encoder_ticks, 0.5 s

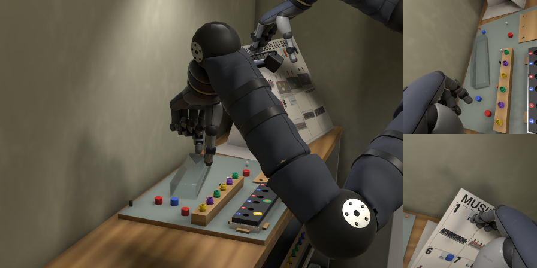R joints 106 9 -75 86 -112 99 -107, 550 46 259, 0 0 -100, 100 0 0, 96, tips 15 -12 123, 21 106 124, 4 106 125, -13 107 122, -28 104 102. L joints -2 63 43 111 90 -102 -21, 384 468 144, 0 0 -100, -85 53 0, 31, tips 15 -14 125, 15 -77 126, 6 -44 75, -10 -40 66, -21 -39 60. Torso joints 580. Camera -274 1198 446, 65 -71 -27, -74 -68 3
3254,2150,1190,3030,777,3176,830,96,15,-12,123,21,106,124,4,106,125,-13,107,122,-28,104,102,2031,2766,2539,3310,3070,890,1814,31,15,-14,125,15,-77,126,6,-44,75,-10,-40,66,-21,-39,60,580

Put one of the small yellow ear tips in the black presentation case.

3254,2150,1190,3030,777,3176,830,96,15,-12,123,21,106,124,4,106,125,-13,107,122,-28,104,102,2025,2737,2483,3275,3093,909,1670,14,15,-26,125,15,-68,126,6,-44,74,-10,-40,67,-21,-39,60,580
